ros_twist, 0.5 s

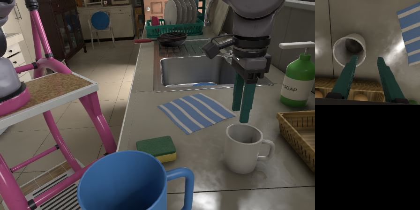R 801 279 1019, 0 0 -100, -71 71 0, 42. Camera 976 -155 1291, -63 60 -49, 72 70 -6

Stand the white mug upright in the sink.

twist: {linear: {x: 0.003, y: -0.005, z: -0.024}, angular: {x: 0.00, y: 0.00, z: 0.00}}
gripper: {position: 0.042}
